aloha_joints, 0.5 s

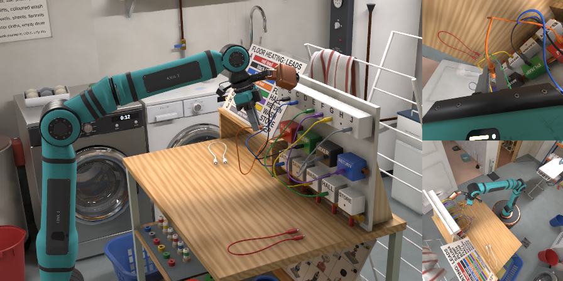R joints 22 3 77 -9 85 29, 662 -280 303, 18 -24 -95, 79 62 -1, 13. Camera -379 -1627 932, 50 78 -37, 83 -56 -4
[0.384, 0.044, 1.340, -0.157, 1.490, 0.510, 0.12]

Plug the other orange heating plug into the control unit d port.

[0.407, 0.211, 1.034, 0.034, 1.620, -0.124, 0.00]
